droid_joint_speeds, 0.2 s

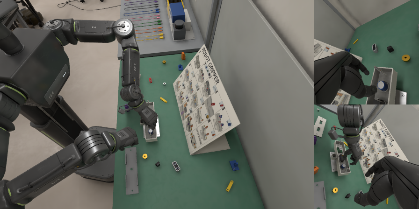R joints 96 64 -92 109 103 -56 -16, 498 -202 292, 0 0 -100, 52 85 0, 29, tips 12 11 105, 12 68 105, 5 37 62, -8 34 56, -18 33 50. L joints 88 17 -112 95 48 -48 71, 529 -46 130, 0 0 -100, -87 49 0, 16, tips 12 -19 105, 13 -59 106, 5 -37 61, -8 -34 55, -18 -33 49. Torso joints 801. Base. Camera 690 -424 912, -16 54 -83, 98 18 -7

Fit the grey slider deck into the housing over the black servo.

[0.02, -0.01, 0.01, -0.01, 0.02, -0.03, 0.01, 0.64, 0.000, 0.000, 0.000, 0.000, 0.000, 0.000, 0.000, 0.000, 0.000, 0.000, 0.000, 0.000, 0.000, 0.000, 0.000, 0.13, 0.10, -0.02, 0.03, 0.16, 0.06, -0.12, 0.80, 0.000, 0.000, 0.000, 0.000, 0.000, 0.000, 0.000, 0.000, 0.000, 0.000, 0.000, 0.000, 0.000, 0.000, 0.000, -0.012, 0.000, 0.000, 0.00]
